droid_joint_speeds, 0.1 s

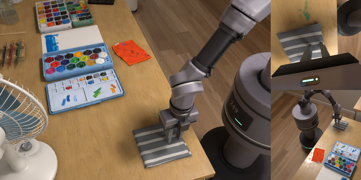R joints -8 36 111 -10 37 86, 460 59 766, 0 0 -100, -100 -4 0, 30. Torso joints 19. Camera 704 442 1480, -18 -65 -74, -96 27 0

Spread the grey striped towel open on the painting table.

[-0.15, -0.19, 0.40, 0.02, -0.30, 0.43, 0.73, 0.000]
